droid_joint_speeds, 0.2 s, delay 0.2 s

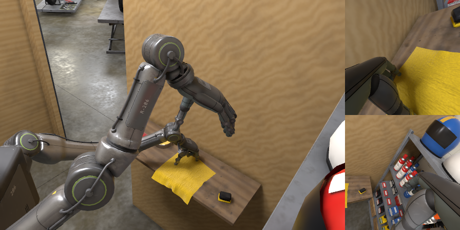R joints 123 9 33 14 -115 24, 709 14 631, 0 0 -100, 100 0 0, 114, tips 18 -13 147, 25 124 148, 5 125 149, -15 125 145, -33 123 122. L joints 44 33 76 18 -90 15, 789 469 22, -10 6 -99, -96 -25 8, 73, tips 18 6 148, 17 -118 149, 7 -52 88, -12 -48 79, -26 -47 71. Torso joints 913. Camera 550 -547 1081, 11 80 -59, 99 -10 6

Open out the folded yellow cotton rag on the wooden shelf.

[-0.03, 0.01, 0.12, 0.01, -0.08, 0.01, 0.00, 0.000, 0.000, 0.000, 0.000, 0.000, 0.000, 0.000, 0.000, 0.000, 0.000, 0.000, 0.000, 0.000, 0.000, 0.000, 0.08, 0.10, 0.07, 0.20, -0.04, -0.33, 0.49, 0.000, -0.036, 0.001, -0.001, 0.038, -0.001, 0.000, 0.000, 0.000, 0.000, 0.000, 0.000, 0.000, 0.000, 0.000, 0.000]
